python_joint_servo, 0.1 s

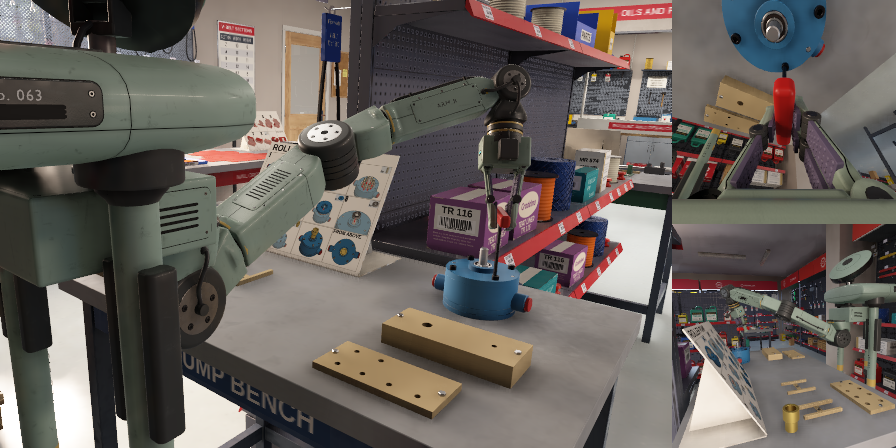R joints -5 118 95 42 -135 -114 102, 748 -247 194, -32 -19 -93, 50 -86 0, 17. Torso joints 593. Base. Camera -161 -561 399, 78 58 -24, 61 -79 3
arm.servo_j([-0.082, 2.065, 1.650, 0.734, -2.360, -1.987, 1.779])
arm.gripper.move(0.017)
torso.move(0.593)
base.move(0.000, 0.000, 0.000)

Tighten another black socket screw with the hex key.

arm.servo_j([-0.099, 2.073, 1.641, 0.750, -2.371, -1.965, 1.708])
arm.gripper.move(0.000)
